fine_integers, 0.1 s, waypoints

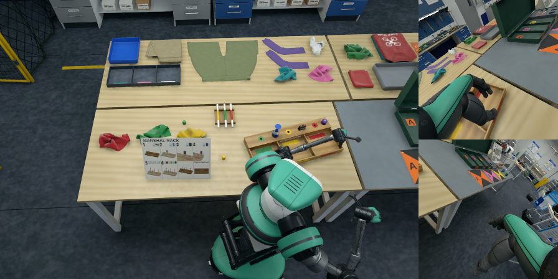R 450 -167 257, 0 0 -100, 100 0 0, 96, tips 15 -12 123, 21 106 124, 4 106 125, -13 107 122, -28 104 102. L 608 272 228, 19 -18 -97, -69 -73 0, 34, tips 15 -22 124, 24 -71 125, 7 -71 125, -10 -40 66, -21 -39 60. Base. Camera -443 -363 1725, 17 51 -84, 95 -31 0
45025,-16741,25659,22212,22201,3,9600,1495,-1195,12309,2111,10565,12424,395,10619,12530,-1255,10669,12163,-2815,10436,10223,60781,27216,22811,28068,-11199,3724,3423,1489,-2209,12446,2361,-7134,12534,654,-7130,12540,-996,-4017,6584,-2123,-3915,5955,0,0,0

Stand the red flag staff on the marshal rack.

45076,-16778,25621,22216,22212,-1,9600,1493,-1193,12310,2112,10562,12425,394,10616,12531,-1256,10666,12164,-2816,10434,10224,58312,30884,22959,28818,-9529,3994,3390,1488,-2231,12423,2361,-7177,12533,651,-7136,12506,-1081,-4022,6596,-2128,-3843,5967,29,-18,3
